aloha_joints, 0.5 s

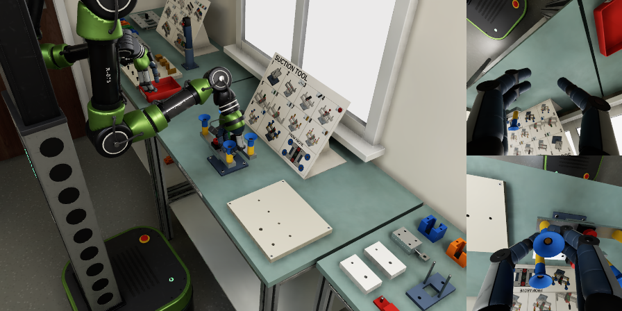R joints 1 -16 121 -35 -96 -107, 367 -276 140, -1 8 -100, -17 98 8, 7, tips 0 -11 143, 12 13 145, -12 14 146. L joints -36 -34 137 -46 -83 -97, 318 165 188, 26 -6 -96, 68 72 14, 42, tips 0 30 145, 12 -29 146, -12 -29 146. Torso joints 763. Base. Camera -213 -1152 970, 43 64 -63, 83 -56 -1
[-0.622, -0.598, 2.395, -0.797, -1.448, -1.689, 0.33, 0.000, 0.030, 0.145, 0.012, -0.029, 0.146, -0.012, -0.029, 0.146, 0.015, -0.271, 2.113, -0.607, -1.678, -1.876, 0.06, 0.000, -0.011, 0.143, 0.012, 0.013, 0.145, -0.012, 0.014, 0.146, 0.763, 0.000, 0.000, 0.000]

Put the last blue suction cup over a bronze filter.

[-0.622, -0.597, 2.394, -0.798, -1.449, -1.689, 0.33, 0.000, 0.030, 0.145, 0.012, -0.028, 0.146, -0.012, -0.028, 0.146, 0.009, -0.269, 2.105, -0.609, -1.676, -1.867, 0.13, 0.000, -0.016, 0.144, 0.012, 0.018, 0.146, -0.012, 0.018, 0.146, 0.763, 0.000, 0.000, 0.000]
